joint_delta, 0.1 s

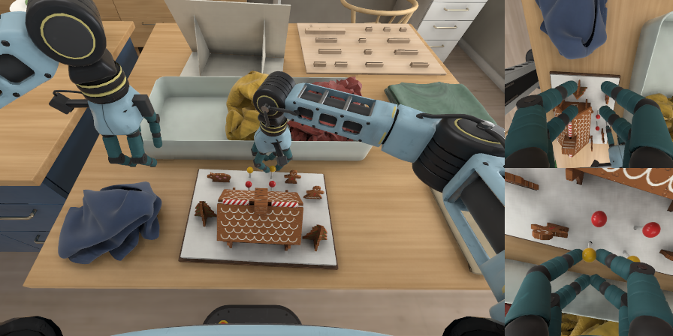R joints 75 19 -86 82 -105 88 140, 499 -49 71, 1 -3 -100, -21 98 -3, 12, tips 19 -14 131, 19 15 131, -19 8 128, -19 -5 128. L joints 82 56 -66 120 95 -107 -116, 401 202 240, 0 0 -100, 100 0 0, 28, tips 18 22 131, 19 -22 131, -19 -22 131, -19 22 131. Torso joints 732. Base. Head 0 55. Camera 126 1 581, 57 0 -82, 0 -100 0

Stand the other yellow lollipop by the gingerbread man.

R499502499503499499501488t500506498i500491497m500497499r500503498 Lt500500500i500500500m500501500r500499500 B500500500
